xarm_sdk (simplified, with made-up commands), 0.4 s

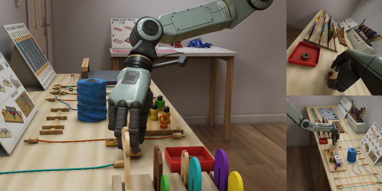R 593 414 36, 0 0 -100, 26 97 0, 38, tips 20 27 149, 31 85 150, 8 85 150, -13 48 80. Camera 514 1228 318, 7 -97 -21, -100 -8 1
arm.set_servo_cartesian([593.2, 413.9, 35.8, 180.0, 0.1, 164.9])
arm.set_gripper_position(283)
arm.move_thumb(19.6, 27.4, 148.8)
arm.move_index(30.5, 84.9, 149.7)
arm.move_middle(7.7, 84.7, 149.9)
arm.move_ring(-13.3, 48.4, 79.6)

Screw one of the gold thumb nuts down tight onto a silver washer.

arm.set_servo_cartesian([593.1, 414.8, 26.2, 180.0, 0.1, 164.9])
arm.set_gripper_position(284)
arm.move_thumb(19.8, 27.1, 149.0)
arm.move_index(31.2, 84.8, 150.4)
arm.move_middle(7.7, 84.9, 150.0)
arm.move_ring(-13.3, 48.3, 79.7)
